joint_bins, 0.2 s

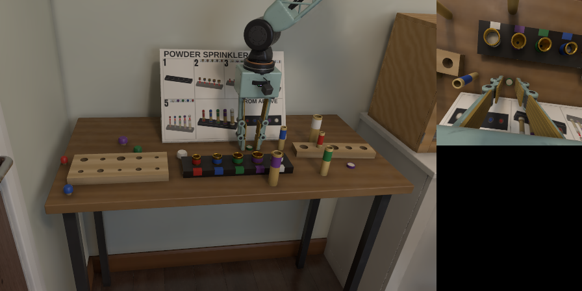R joints 34 44 93 0 43 56, 725 -468 828, 0 0 -100, 100 0 0, 37. Torso joints 20. Base. Camera 1029 509 1368, -18 -86 -48, -98 17 6

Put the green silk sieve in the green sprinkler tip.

128 128 129 128 126 128 0 128 128 128 128
